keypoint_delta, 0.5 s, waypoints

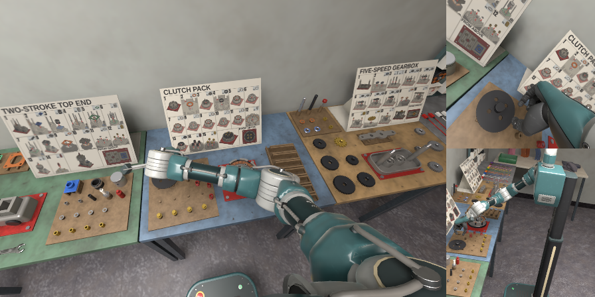R -209 636 383, 0 100 2, -19 -2 98, 14, tips 15 26 124, 15 67 126, 6 43 74, -10 40 66, -21 39 59. Base. Head -11 53. Camera 1527, 0 80 60, 100 0 0

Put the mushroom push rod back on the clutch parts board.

R700471499501500503503501494t500501500i500499500m500500501r500500501l500500501 B500500500
